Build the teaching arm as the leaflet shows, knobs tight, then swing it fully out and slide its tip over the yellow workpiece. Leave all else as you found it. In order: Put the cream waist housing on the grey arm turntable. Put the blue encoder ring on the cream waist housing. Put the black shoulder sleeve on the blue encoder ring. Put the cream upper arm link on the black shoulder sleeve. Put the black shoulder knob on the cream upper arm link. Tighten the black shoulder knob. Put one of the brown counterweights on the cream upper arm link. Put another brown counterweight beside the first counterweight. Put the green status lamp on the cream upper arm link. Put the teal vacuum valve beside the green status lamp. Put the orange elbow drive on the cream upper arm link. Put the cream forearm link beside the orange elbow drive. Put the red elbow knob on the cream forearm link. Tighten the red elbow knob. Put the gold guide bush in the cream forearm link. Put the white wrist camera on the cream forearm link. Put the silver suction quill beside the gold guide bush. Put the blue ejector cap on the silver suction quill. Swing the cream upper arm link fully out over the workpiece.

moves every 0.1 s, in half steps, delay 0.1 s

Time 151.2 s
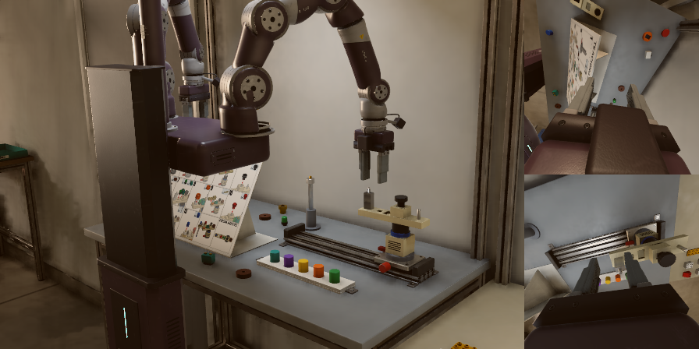C515 R562607630500600499570499429046e531488618 L438583730500600500560500580062e425469691

R445510603503434503503
R445508600504434501500
R446506596503434500504
R442506592503436500500
R435508590503440503503
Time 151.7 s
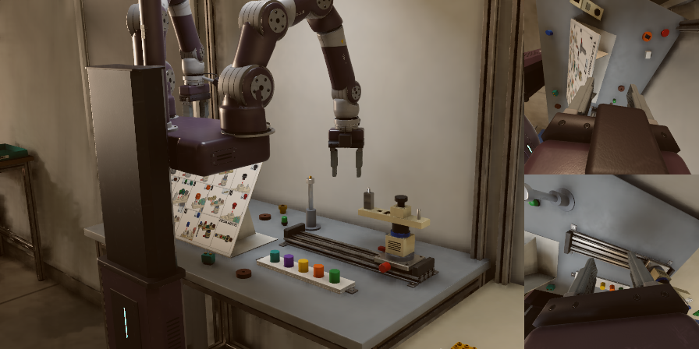C515 R548610657500600499599499483057e524491636 L438583730500600500560500580062e425469691

R429510590503444503500
R426510588503448500503
R423510585503456500500
R422512583501466501500
R421512579501480501500
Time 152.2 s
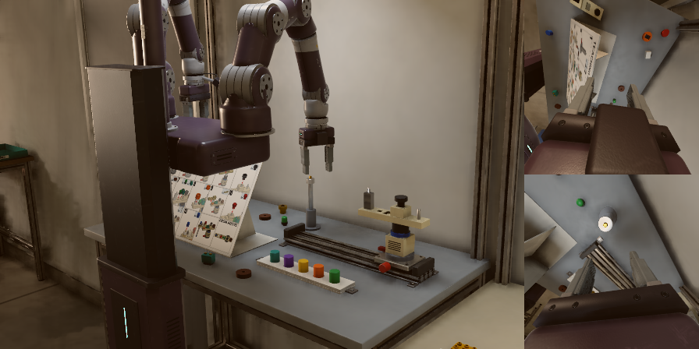C515 R529612681501600499594500533063e512495651 L438583730500600500560500580062e425469691

R418512576
R415510576
R415508576
R418514576
R426526576
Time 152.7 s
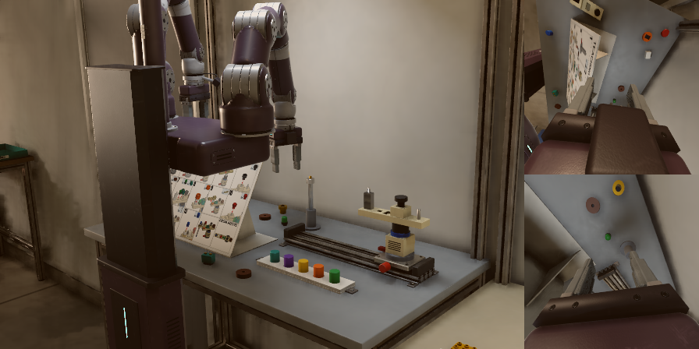C515 R507616703501600499591500541063e497503663 L438583730500600500560500580062e425469691

R438548565
R448570552
R467586535
R484594521
R493584507
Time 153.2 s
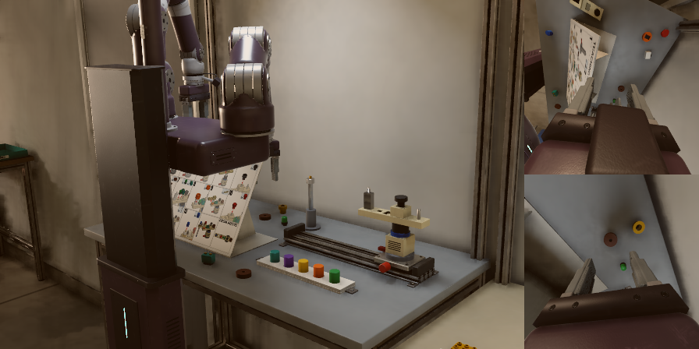C515 R491631719500600498591500541063e488522673 L438583730500600500560500580062e425469691

R496570496
R500554494
R501538496
R501520499
hold
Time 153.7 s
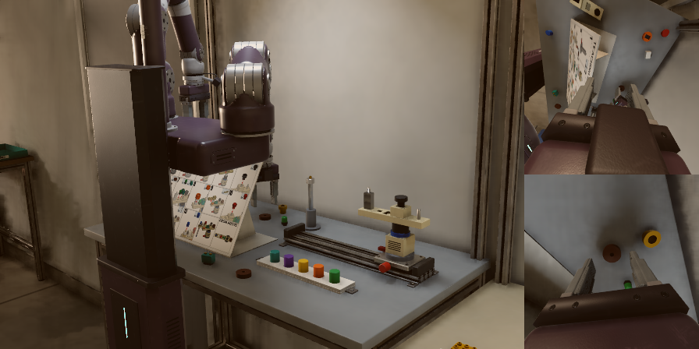C515 R490649720500600499591500541063e488539676 L438583730500600500560500580062e425469691

hold
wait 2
R500498497
R501498496
R503498494
hold
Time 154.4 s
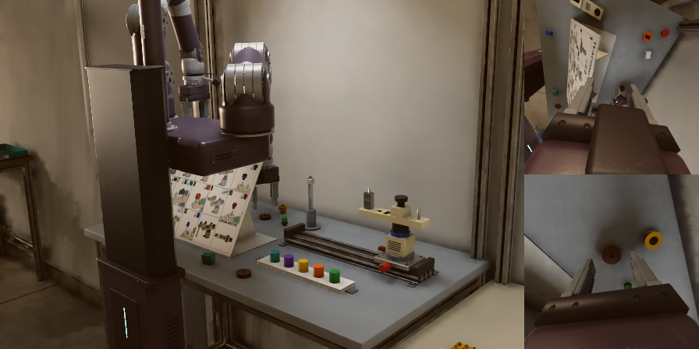C515 R491650720500600500591500541063e488539676 L438583730500600500560500580062e425469691

hold
hold
R500520494501498501496
R500540492
R499542493500500500500
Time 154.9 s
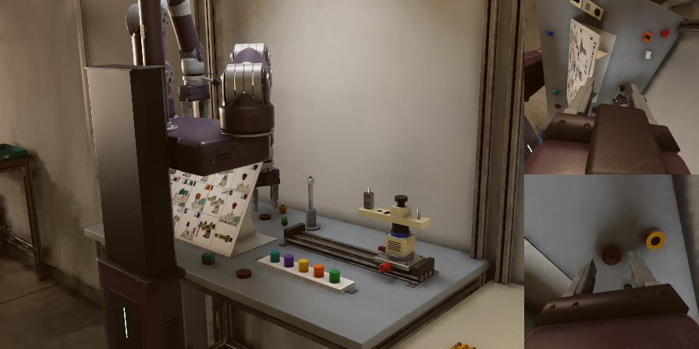C515 R491654719500600500591500542059e488541676 L438583730500600500560500580062e425469691

R499532496
R497520497
hold
R499500499
hold
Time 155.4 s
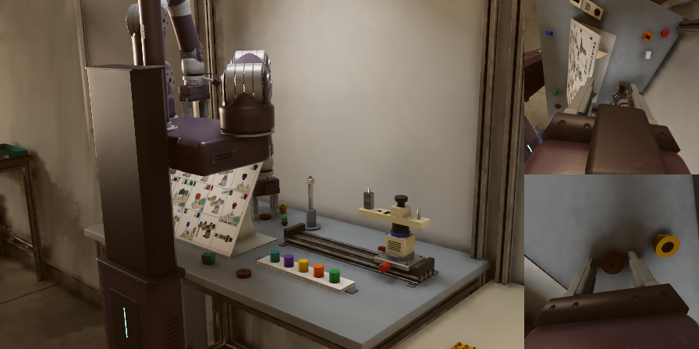C515 R490660719500600500591500542059e488548676 L438583730500600500560500580062e425469691

hold
R500498497500500500460
R500498497500500500460
R500498497500500500460
R500498497500500500490
R500498497501500499490
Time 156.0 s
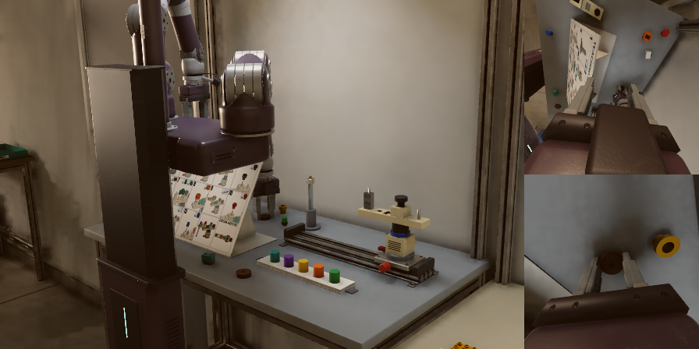C515 R490660719500600500591500542039e488548675 L438583730500600500560500580062e425469691

R500496497501500499490
R500492497
R501476499
R503462497
R501460496
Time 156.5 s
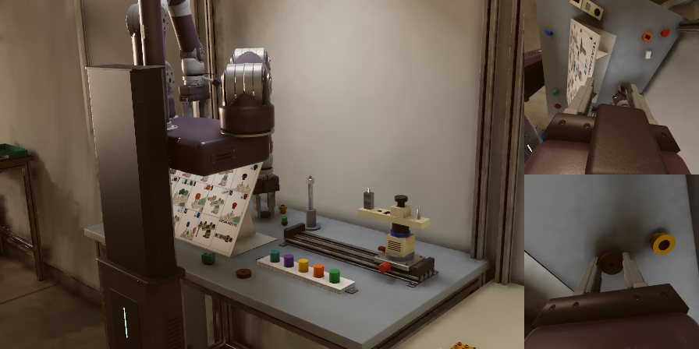C515 R490657719500600500591500542039e488546676 L438583730500600500560500580062e425469691

R500466494
R500478497
R500492497
hold
hold
R513488470
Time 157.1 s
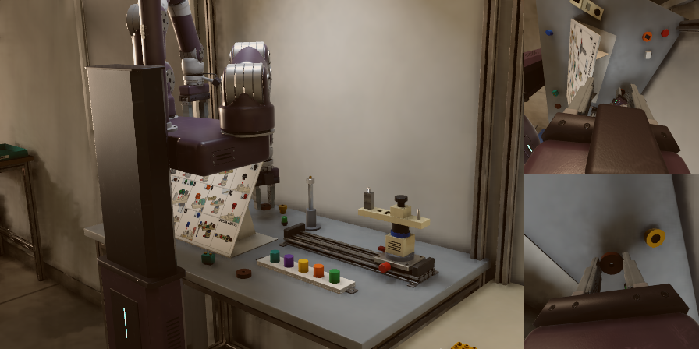C515 R491651719500600500591500542039e488539675 L438583730500600500560500580062e425469691

R527476442
R538470422500498500500
R547468411499498501500
R545470407
R543472407497498500500
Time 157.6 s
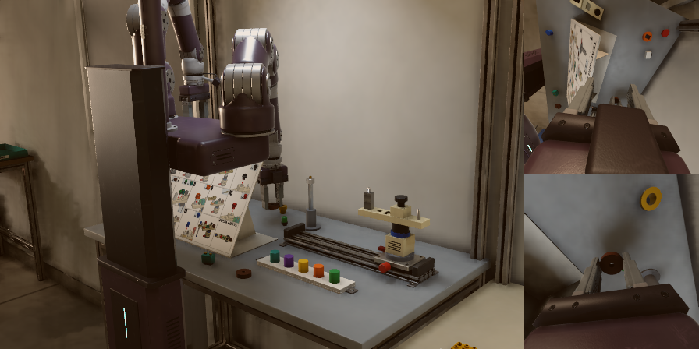C515 R498646704500600501591500543039e494526671 L438583730500600500560500580062e425469691

R544472405
R544470402
R543470401499498499500
R541468402
R543468404497498500500
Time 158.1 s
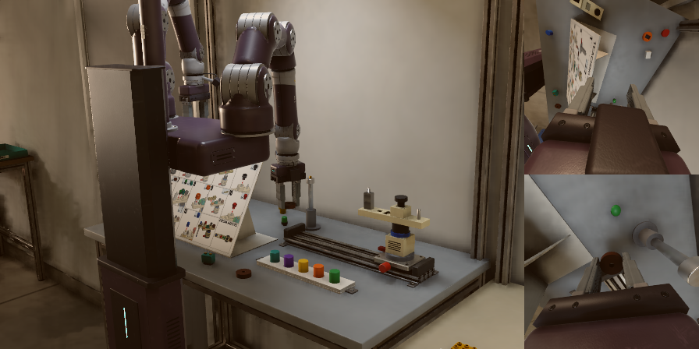C515 R510638678500600501590500544039e505513661 L438583730500600500560500580062e425469691

R544468408499498501500
R544466408499498501500e541466434 Le501500501
R541464408e535464419
R540464407500498500500e527468414 Le500500500
R540464407e524466411
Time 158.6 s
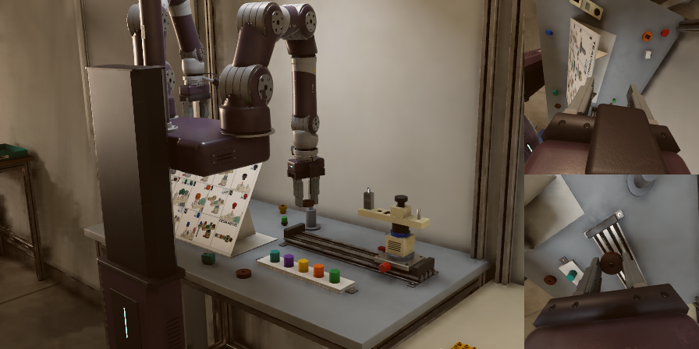C515 R522629653500600500589500545039e517502645 L438583730500600500560500580062e425469691

R544464408499498501500e521468411
R548464412499496501500e516470408
R550464411e513472408
R554464410e510474414
R561466414499498501500e513480425
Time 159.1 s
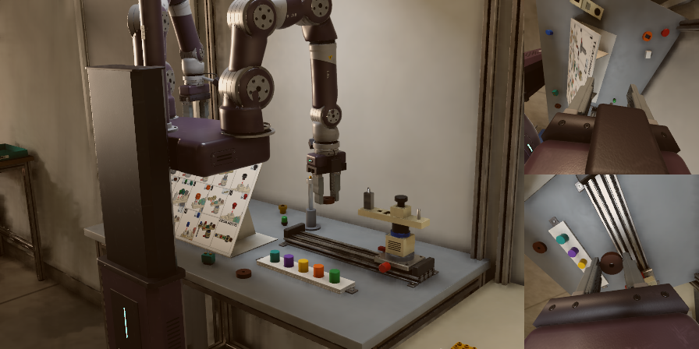C515 R535620628500600501588500548039e523494621 L438583730500600500560500580062e425469691

R568468421
R574470427497498500500
R578470434
R588470446497498497500
R596470458
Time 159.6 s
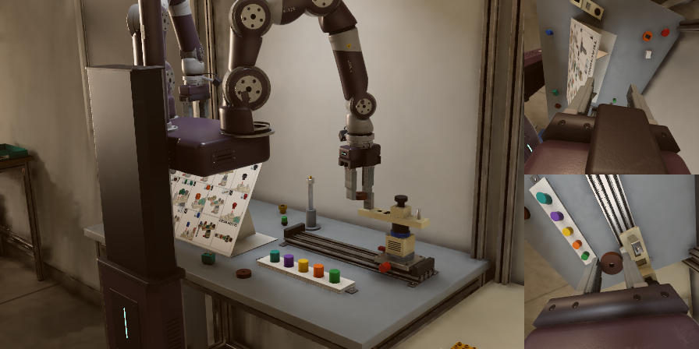C515 R554611608499600501587500549039e527490604 L438583730500600500560500580062e425469691

R596474463499498499500
R593482466
R586490468499498499500
R574498472
R550516479
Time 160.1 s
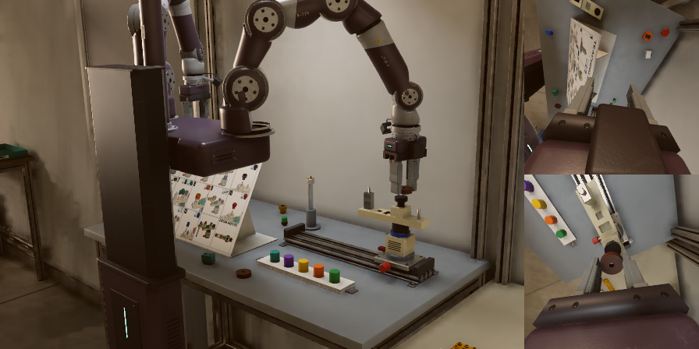C515 R579606598499600501586501551039e537494598 L438583730500600500560500580062e425469691

R528530486
R511530489
R503522492
R499510496
hold
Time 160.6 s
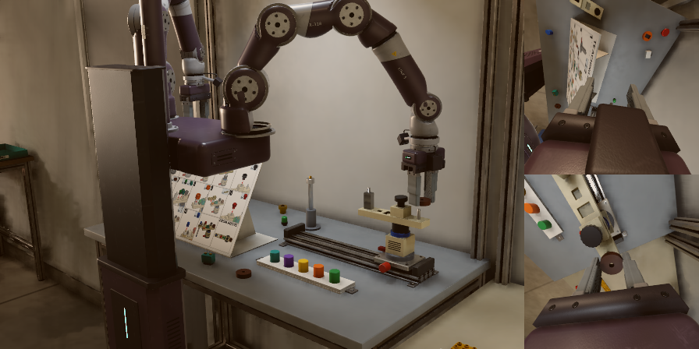C515 R587613594499600500586500551039e543501596 L438583730500600500560500580062e425469691

hold
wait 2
R496498501
hold
R496496501
hold
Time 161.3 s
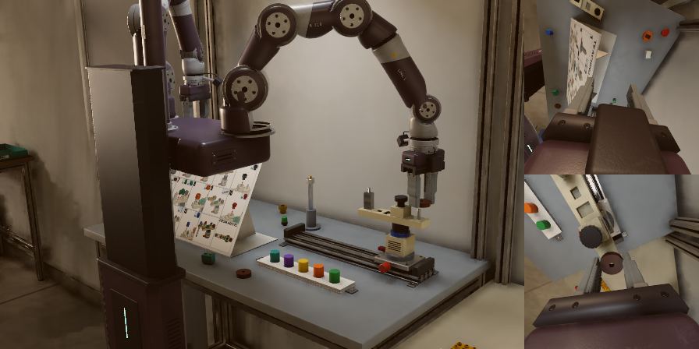C515 R587613594500600500586500551039e543501596 L438583730500600500560500580062e425469691

hold
hold
R493504499
R486510497
R486512497
R492512497
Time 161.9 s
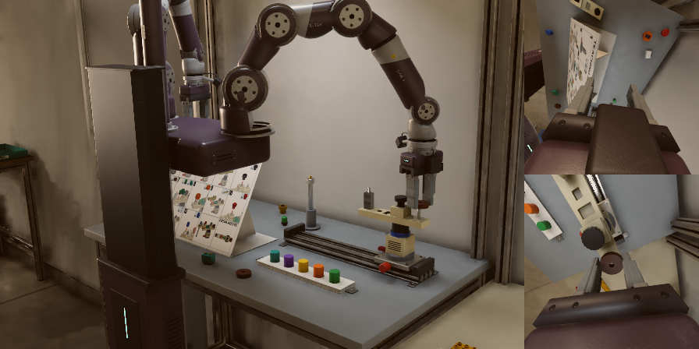C515 R585615594500600500586500551039e543502596 L438583730500600500560500580062e425469691

R494512497
R496510499
R496506501
hold
hold
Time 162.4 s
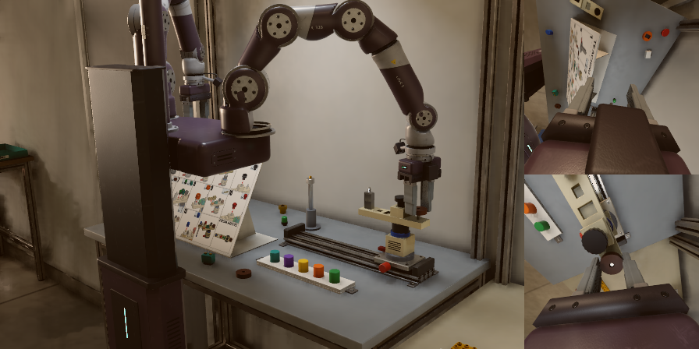C515 R585618593500600500586500551039e544504596 L438583730500600500560500580062e425469691

R496496499
R496498499
R496506501
R496516501
R496516499
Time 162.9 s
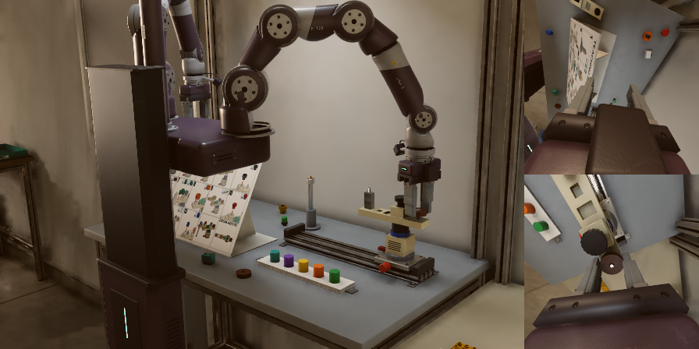C515 R585619593500600500586500551039e544504596 L438583730500600500560500580062e425469691

R497512500501500501514
R497506500500500500510
hold
hold
R497494500
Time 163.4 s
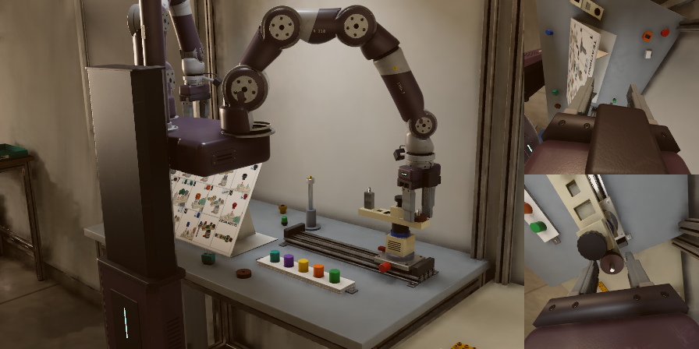C515 R585622593500600500586500551049e546507596 L438583730500600500560500580062e425469691

R497476500
R499454499
R499444499
R497446500
R497452500
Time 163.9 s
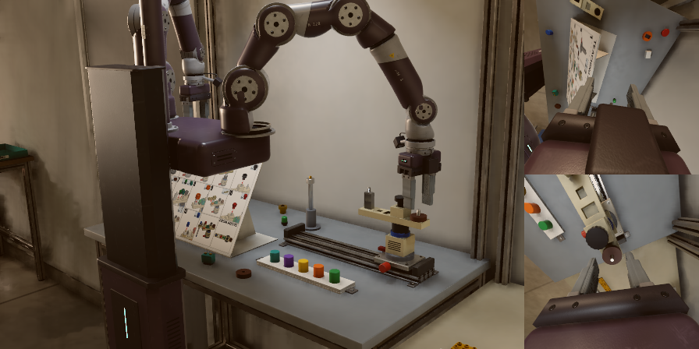C515 R585612593500600500586500551049e543501596 L438583730500600500560500580062e425469691

R497462497
R497480497
R499494499
hold
hold
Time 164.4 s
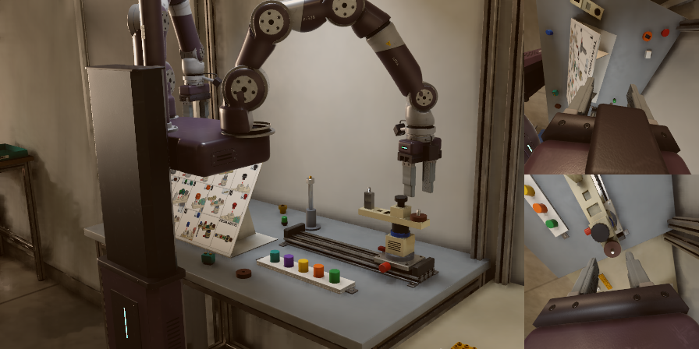C515 R584606593500600500586500551049e540496596 L438583730500600500560500580062e425469691

hold
B493498500
B482493500
R494496494 B470488500
B459485501
B451482501
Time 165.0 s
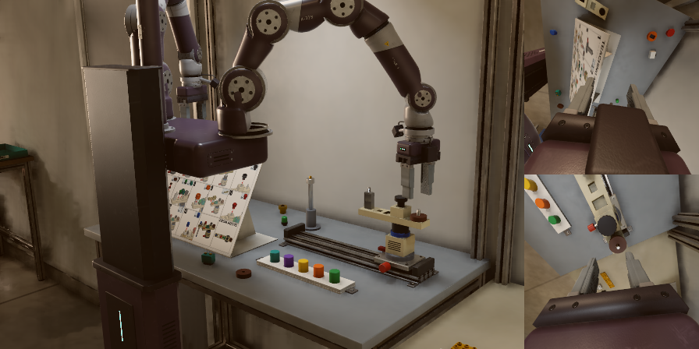C515 R582606587500600499586501551049e536495588 L435583724500600499560501580062e421469684

B446479500
B444478500
B445479501
B449481501
B455483500
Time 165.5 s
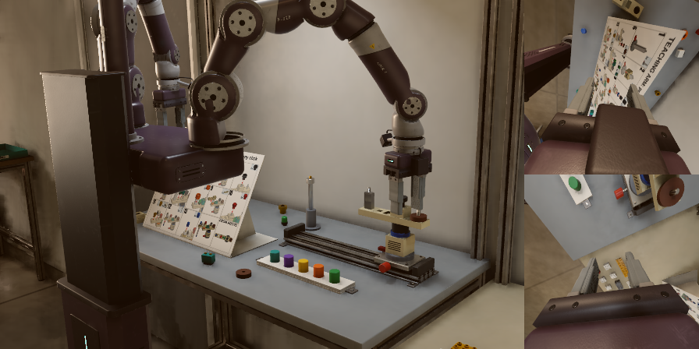C515 R569606557500600500586500551049e524496560 L422583693500600500560500580062e409469655

B464486500
B475491501
B488496500
hold
hold
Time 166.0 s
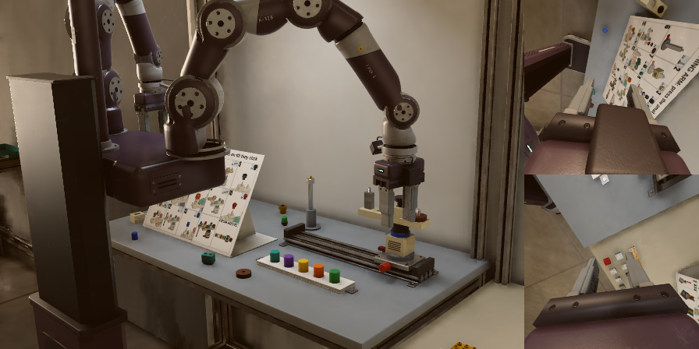C515 R561606540500600501586500551049e516496544 L414582676501600500560499580062e401469639

hold
hold
hold
hold
hold
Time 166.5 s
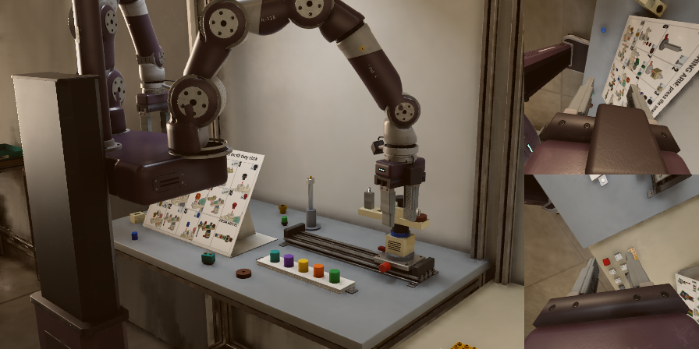C515 R561606541500600500586500551049e516496544 L414583677500600500560500580062e401469639

hold
hold
R474506517500496500500
R449514534500490500505
R432520545500486500500
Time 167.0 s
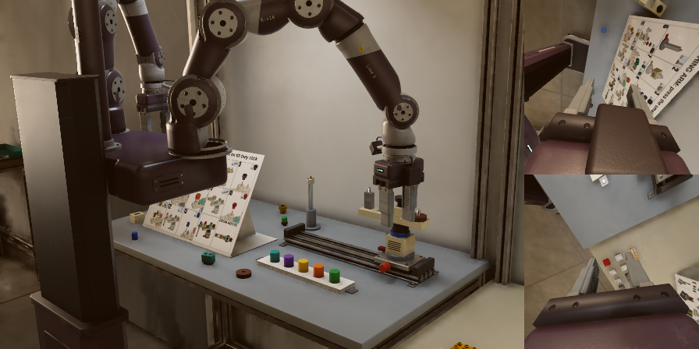C515 R559607543499600500585501552049e516495545 L415583677500600500560500580062e401469639

R422526552500482500500
R421530556500478500500
R419530558500476500500
R419532560501476501500
R418534562503474500505
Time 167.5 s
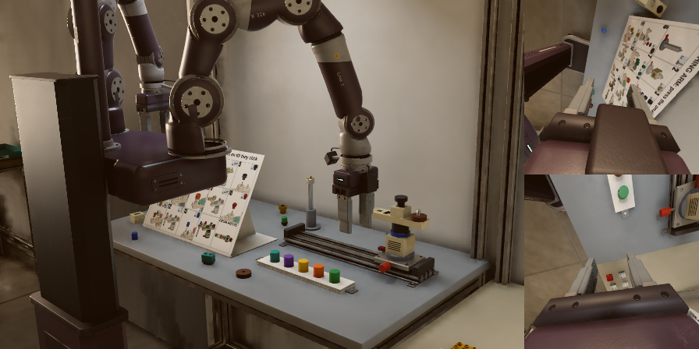C515 R539615557500600499574501567054e510494554 L414583677500600500560500580062e401469639

R419528558503472500500
R421524556501470501503
R422526558501470501500
R419528560501470501500e457524554 Le501500501
R418530562501470501500e438528548 Le503500503
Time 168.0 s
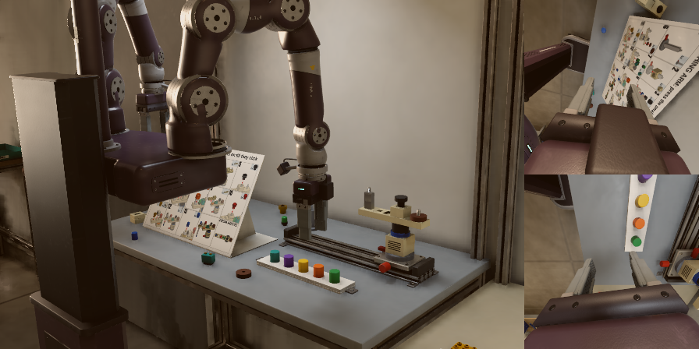C515 R517623574500600499554500584062e505497568 L414583677500600500560500580062e401469639

R418528562500470500500e435530548 Le503500503
R418528559500472500500e440528551 Le503500503
R419532555503474500504e443532553 Le501500504
R422536552503476500500e443534551 Le501500504
R426534551500476500497e436536541 Le501500504
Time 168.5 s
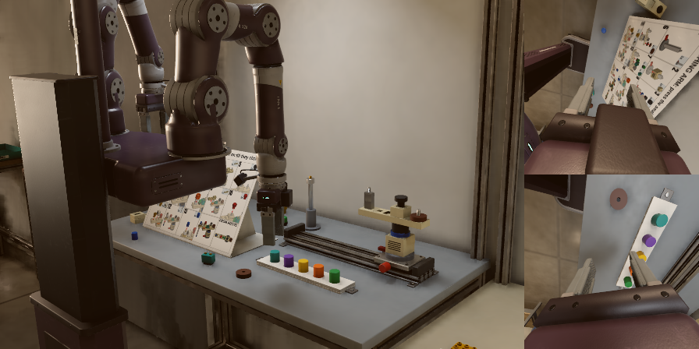C515 R495632590500600500529500596066e489506584 L414583677500600500560500580062e402468640

R435534551500480500500
R443534548501484501500
R459538538503488500500
R474540525503490500500
R489538517501494501500
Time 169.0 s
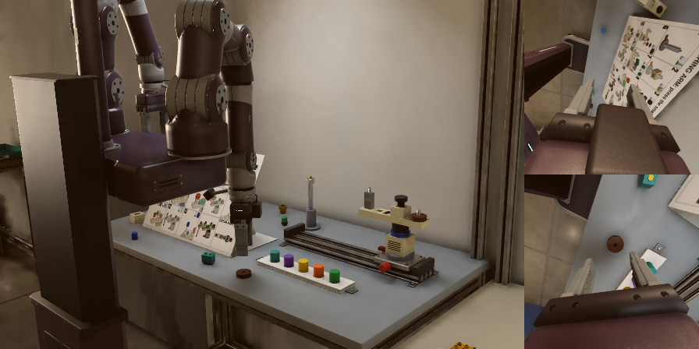C515 R478643602500600499512501599063e476517596 L414583678500600500560500580062e402468640

R497532511
R501518504
hold
hold
hold
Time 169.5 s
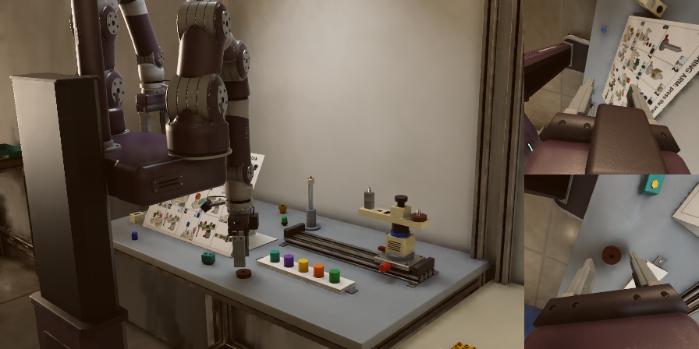C515 R476650604500600499509501600063e474524596 L414583678500600500560500580062e402468640

hold
hold
hold
R503500497
hold
R500500497
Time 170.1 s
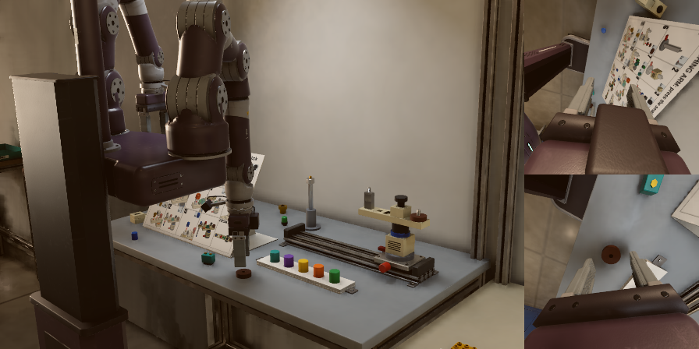C515 R477650604500600500509500600063e474524595 L414583678500600500560500580062e402468640

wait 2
R501518496500498500496
R503536494500496500500
R500536497
R499528499
R499518499
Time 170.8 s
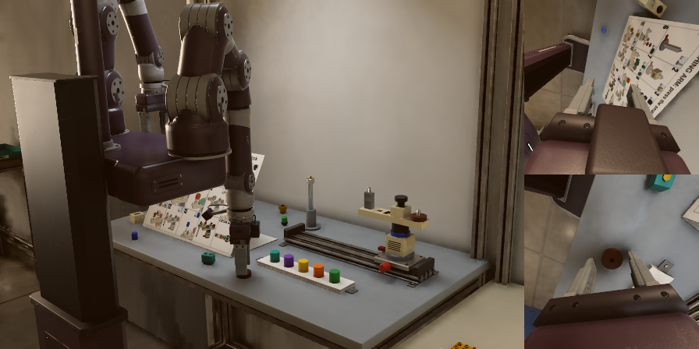C515 R477657604500600499508501600059e474530595 L414583677500600500560500580062e402468640

R499508499
hold
hold
R500498500
R500498500500500500460
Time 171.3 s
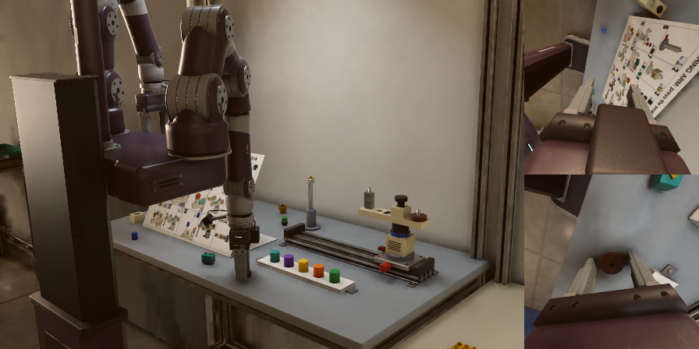C515 R476659604500600500508500600059e474533595 L414583677500600500560500580062e402468640

R499498499500500500460
R500500497500500500460
R500500497500500500490
R500498497500500500490
R500498497500500500490
R499492499
R497468497
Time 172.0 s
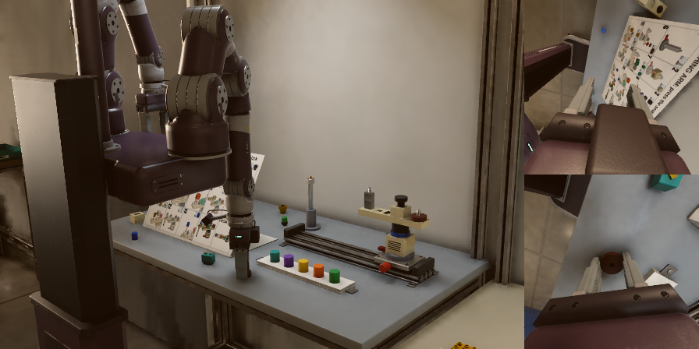C515 R476659604500600499508501600039e474533596 L414583677500600500560500580062e402468640

R497444497
R497430497
R497426497500500500500
R500426497
R501426499
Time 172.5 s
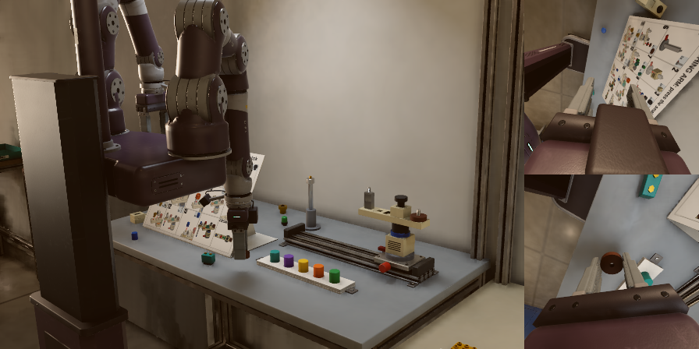C515 R476644604500600500507500600039e473518594 L414583677500600500560500580062e402468640

R503426497
R503428497e506428511 Le499504493
R501432499e507430518 Le500504494
R500436500e504438513 Le497500497
R499448499e501448507 Le499500499
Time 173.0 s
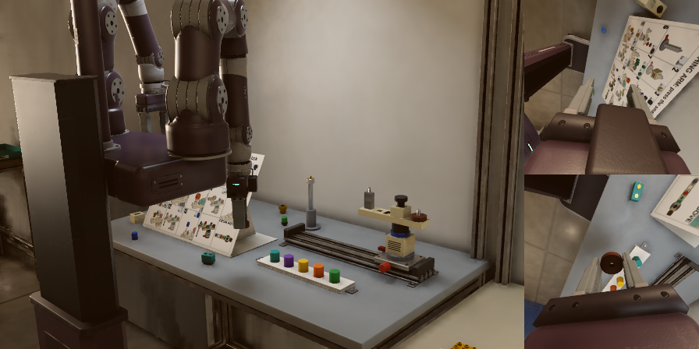C515 R476624604500600500507500600039e474498595 L414583678500600500560500580062e402469639

R497462497
R500478497
hold
hold
hold
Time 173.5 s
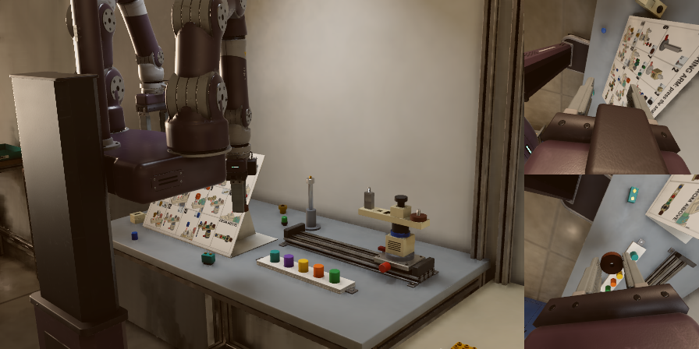C515 R476616604500600500508500600039e474489594 L414583677500600500560500580062e401469639

B504501500
B515505500
B529510499
B541514499
B548516499
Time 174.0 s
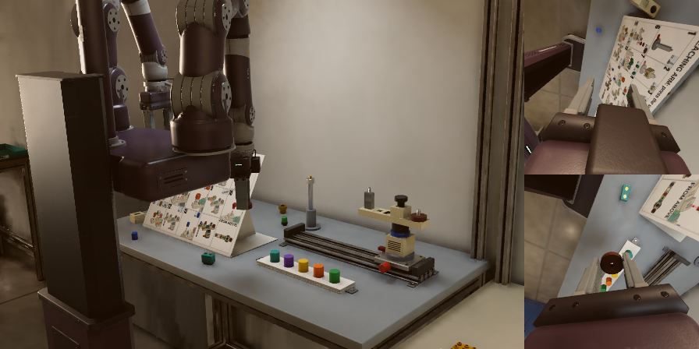C515 R480615611500600501508499600039e477489601 L418582684501600501560499580062e405469645

R503502508 B551517499
B547516499
B537512499
B524508499
hold
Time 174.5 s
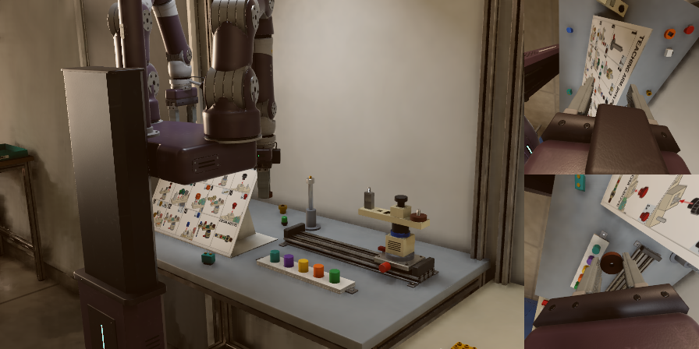C515 R492616637500600499508501600039e488489624 L431583710500600499560501580062e416469669

hold
hold
hold
hold
hold
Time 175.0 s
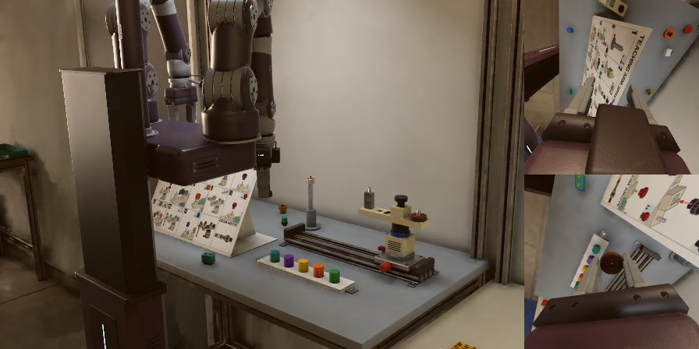C515 R492616635500600500508500600039e489489626 L430583709500600500560500580062e417469671

hold
hold
hold
hold
R521476490500506500500
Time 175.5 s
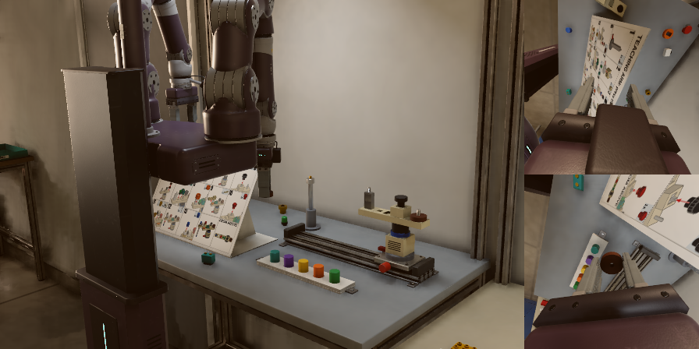C515 R492616636500600500508500600039e489489627 L430583709500600500560500580062e418469671

R547456482500512500500
R571460472500518500500e541466448
R590472460499522499500e554480449
R599480455499526499500e558488453
R599486452499530499500e558494456
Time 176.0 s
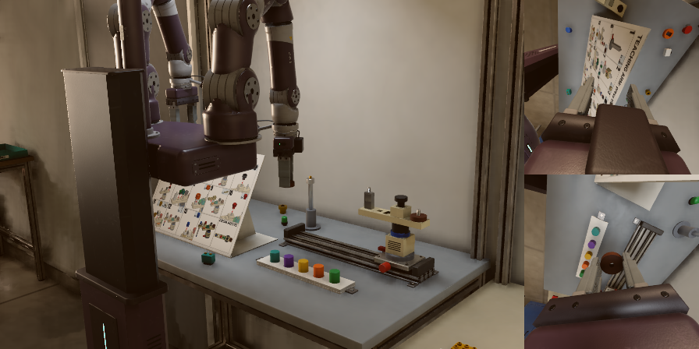C515 R509607630499600500523500597039e498483616 L430583710500600500560500580062e417469671

R599488452499532499500e552498456
R600488450497534497500e551500458
R602492449497536497500e551504460
R603494450499536496500e551510463
R605494452497534497500e548512466
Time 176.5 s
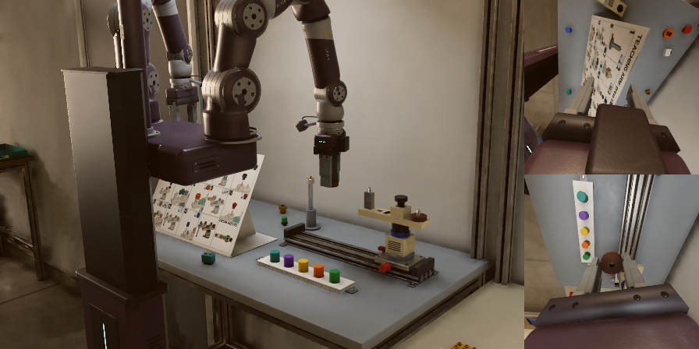C515 R537605617499600500552500585039e514483604 L431583710500600500560500580062e417469671

R605492455499534499500e547516467
R602490455499534499500e542516469
R598488453499534499500
R598492453500530497500
R598498456499526496500
